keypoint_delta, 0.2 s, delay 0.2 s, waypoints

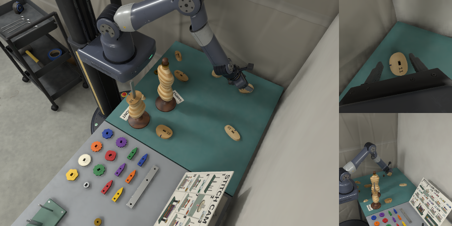R 391 934 757, 68 71 18, 26 0 -97, 75. Base. Camera 986, 1 85 53, 100 -1 0

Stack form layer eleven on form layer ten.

R506531502 B500500499
